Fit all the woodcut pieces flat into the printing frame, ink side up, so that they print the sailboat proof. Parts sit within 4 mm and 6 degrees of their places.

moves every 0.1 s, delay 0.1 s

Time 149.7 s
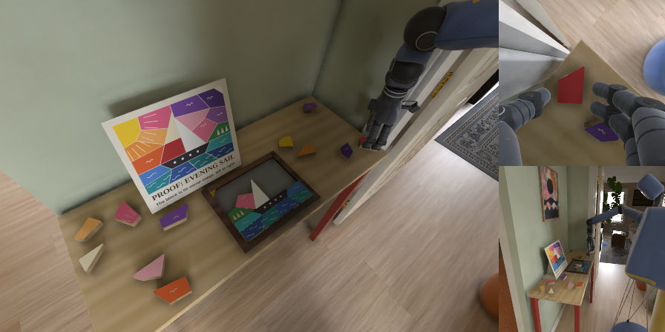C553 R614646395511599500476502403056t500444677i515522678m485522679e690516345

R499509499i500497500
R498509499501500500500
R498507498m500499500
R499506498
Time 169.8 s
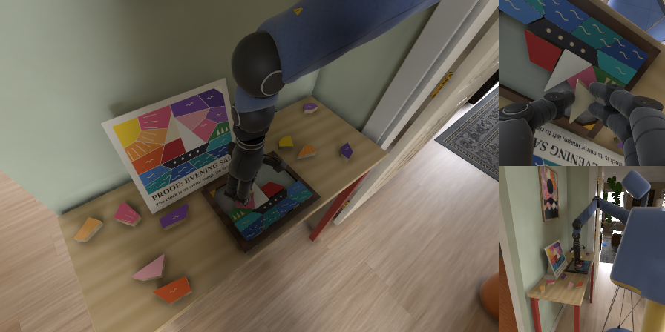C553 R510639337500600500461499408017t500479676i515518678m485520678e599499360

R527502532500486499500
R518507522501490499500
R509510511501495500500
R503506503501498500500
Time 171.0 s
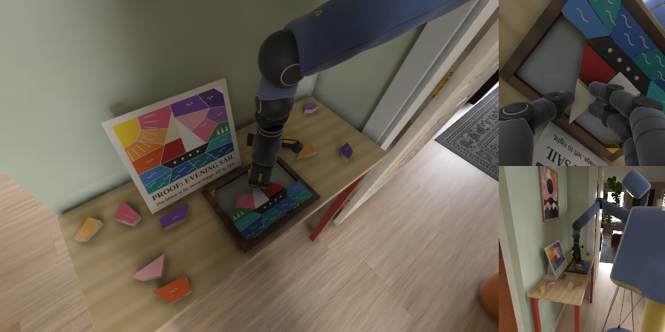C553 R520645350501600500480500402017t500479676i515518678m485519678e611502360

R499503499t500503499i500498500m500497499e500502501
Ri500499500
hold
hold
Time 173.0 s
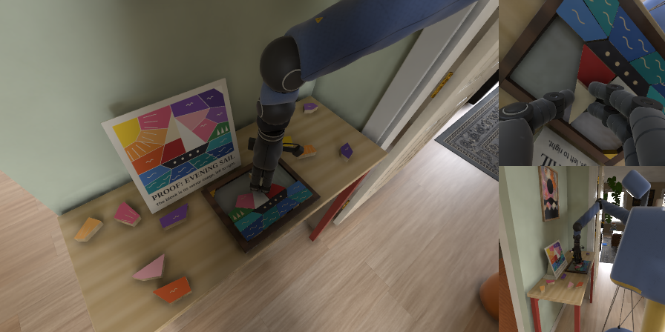C553 R521647348500600499481499402018t500478677i515518678m485519678e611503361

Rt500499500i500501500m500501500
Rt500498500i500503500m500503500
Rt500497499i500504500m500504500
Rt500496499i500505500m500505500
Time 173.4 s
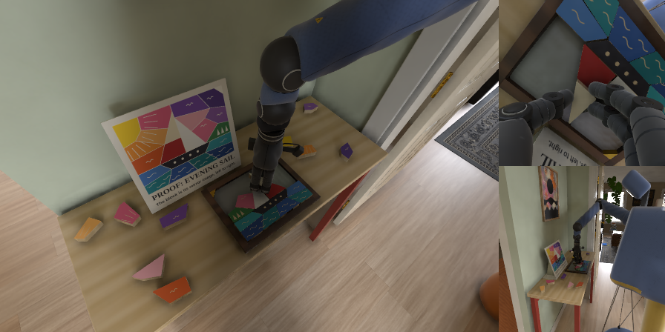C553 R521647348500600499481499402020t500477677i515519678m485520677e611503361

Rt500497500i500505501m500505501
Ri500505501m500505501
hold
hold
R500490498i500503501
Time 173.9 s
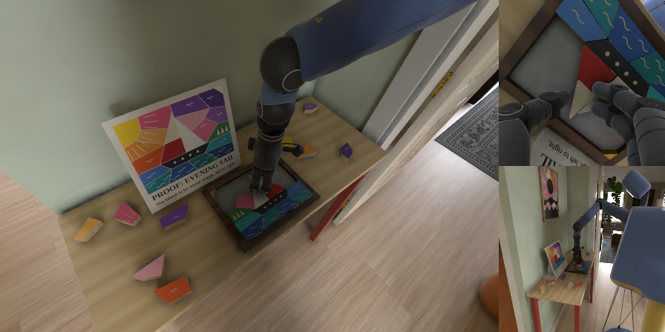C553 R521647348500600499481499402029t500473677i515524678m485525678e611503361

R499481496m500503501
R494477486500497500500i500501500m500501500
R488478475500494500500m500499500e491484495
R485485466500492500500e482487498
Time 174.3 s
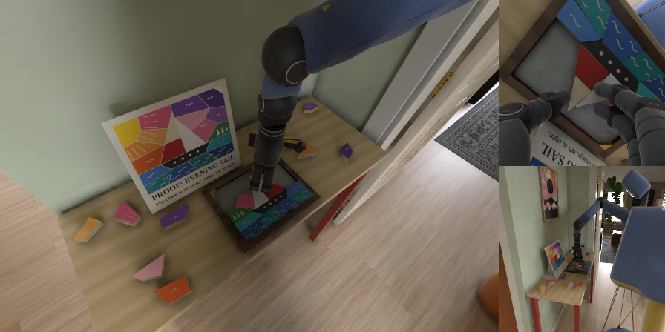C553 R520640346500600499482499402031t500473677i515526678m485527678e612499359

R484492459500490500500e477493501
R482498456500489500500e471498502
R480500457500489500500e467500502
R477499457499489500500e463499501
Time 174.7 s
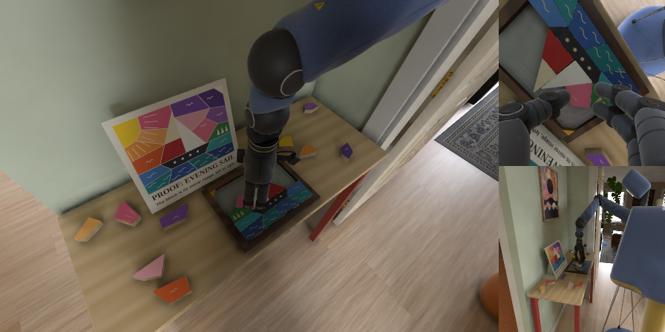C553 R514637329500600500497500400031t500473677i515526678m485526678e601494358

R475497457499489500500
R474498458500489500500
R472498459500488500500
R472499462499488500500e457500495
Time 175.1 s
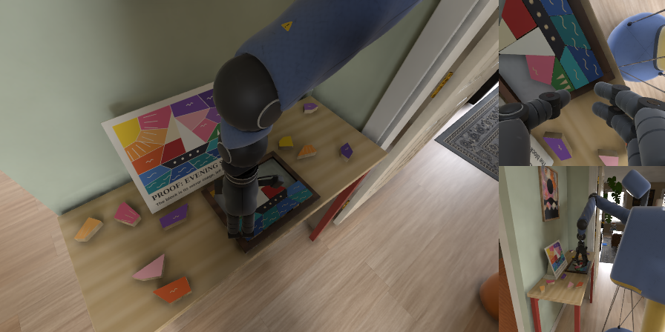C553 R503636311500600500514500401031t500473677i515526678m485526678e581493358

R471499464499488500500e457500493
R471499465500489500500e457501491
R469499463500489500500e455502489
R469499464500488500500e456502488
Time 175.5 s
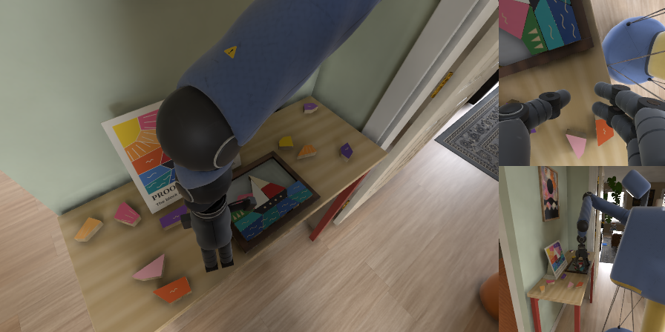C553 R491636294501600500532500405031t500473677i515526678m485526678e559492353

R469500465500488501500e457503487
R469506469499489501500e459508488
R471511473499490500500
R481516483500494500500
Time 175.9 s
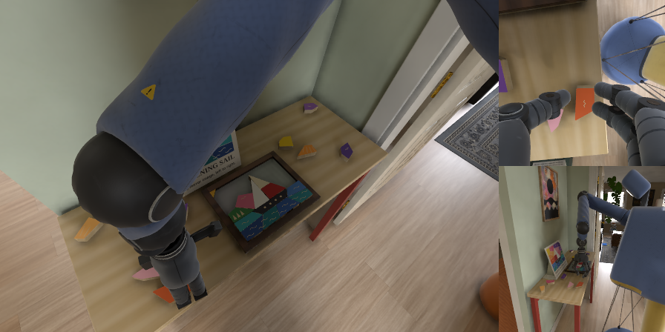C553 R478637279500600500548500412031t500473677i515526678m485526678e538493346

R493518494500497501500
R499511499500499501500
hold
hold
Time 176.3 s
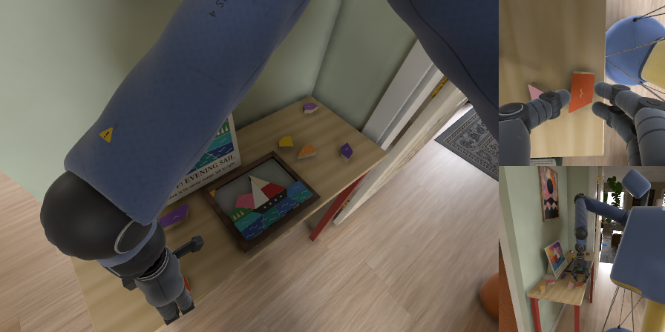C553 R472644275501600500554500416031t500473677i515526678m485526678e530499345

hold
R499501499t500496500i500504500m500504500
R499502499t500490500i500510500m500510500
R500503499i500509500
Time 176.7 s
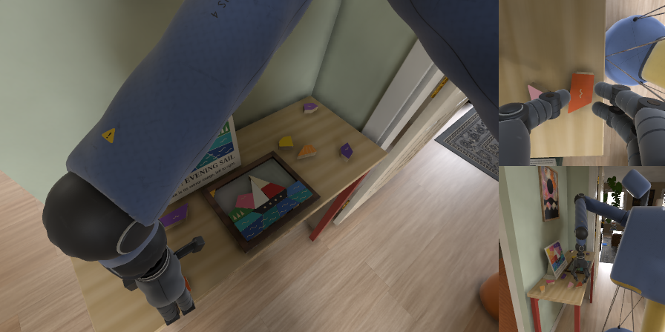C553 R473644275500600500553500415032t500472677i515527678m485526678e530499345

R500503499
R500505498
R500507498
R500509499
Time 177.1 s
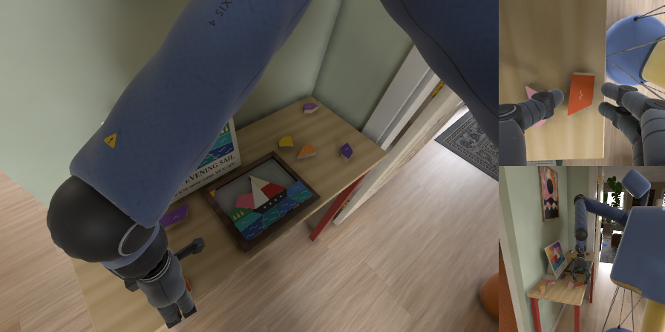C553 R473646275500600500553500415050t500463677i515536678m485535678e529501345

R500511499
R500510498
R499507498
R499503499
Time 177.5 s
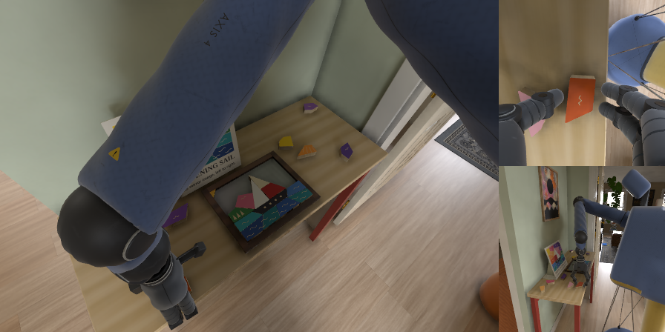C553 R473651275500600500553500415050t500463677i515536678m485536678e527505346

hold
hold
Rt500504500i500495500m500496500
Rt500505500m500495500
Rt500505500i500494500m500495500
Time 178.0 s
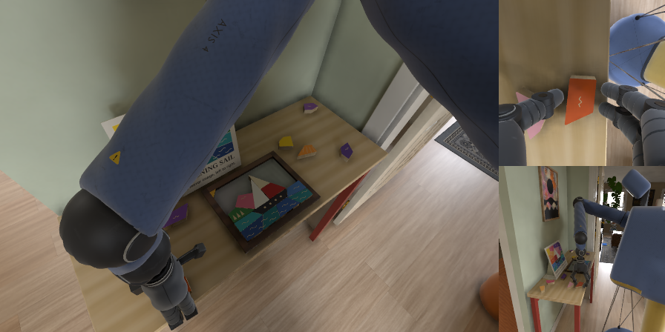C553 R473652275500600500553500415049t500464677i515535678m485535678e527506346

Rt500505500i500494500m500495500
Rt500505500i500494500m500495500
Rt500505500i500494500m500495500
Rt500499500i500499500m500495500
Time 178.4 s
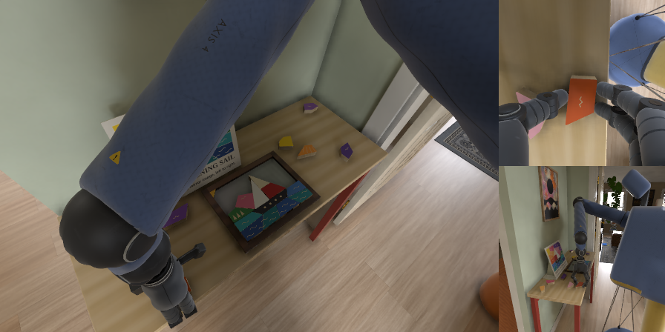C553 R473652275500600500553500415036t500470677i515528678m485529678e527506346

Rt500503499i500497499m500498499
R500500499t500506498i500495498m500497498
Rt500508498
Rm500496499
hold
Ri500495499
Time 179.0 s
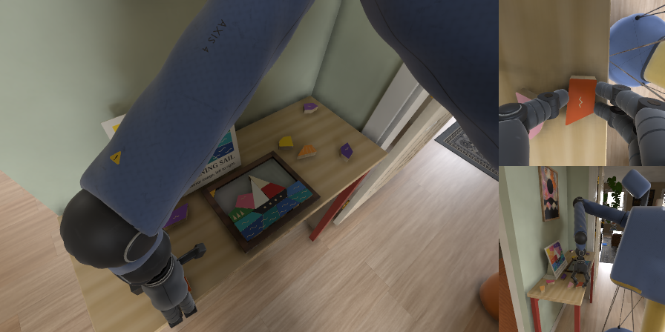C553 R473652275500600500553500415034t500471676i515527678m485527678e527506346

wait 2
R500490499e505491499
R501480501e511482499
R508474508
R516474516500499500500
